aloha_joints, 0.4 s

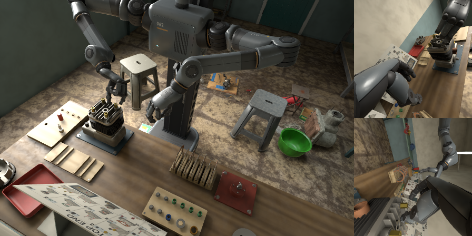R joints 62 88 -85 137 40 -2 -12, 498 -71 212, 65 30 -70, -19 95 23, 29, tips 22 8 125, 25 65 125, 6 44 75, -13 40 66. L joints 75 90 -76 138 72 -47 40, 505 143 243, 0 0 -100, -83 56 0, 47, tips 17 -15 124, 26 -78 125, 6 -78 125, -13 -40 66. Torso joints 686. Base. Camera 1013 401 832, -65 -24 -72, -43 90 9
[1.317, 1.575, -1.325, 2.403, 1.249, -0.819, 0.706, 0.49, 0.017, -0.015, 0.124, 0.026, -0.078, 0.125, 0.006, -0.078, 0.125, -0.013, -0.040, 0.066, 1.087, 1.544, -1.482, 2.391, 0.701, -0.030, -0.211, 0.31, 0.022, 0.008, 0.125, 0.025, 0.065, 0.125, 0.006, 0.044, 0.075, -0.013, 0.040, 0.066, 0.686, 0.000, 0.000, 0.000]

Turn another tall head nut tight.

[1.315, 1.571, -1.326, 2.399, 1.245, -0.819, 0.705, 0.49, 0.016, -0.015, 0.124, 0.026, -0.079, 0.125, 0.006, -0.079, 0.125, -0.013, -0.040, 0.066, 1.690, 1.508, -2.134, 2.237, 0.590, 0.296, -0.074, 0.11, 0.017, 0.028, 0.124, 0.025, 0.065, 0.125, 0.006, 0.043, 0.074, -0.013, 0.041, 0.066, 0.688, 0.000, 0.000, -0.001]
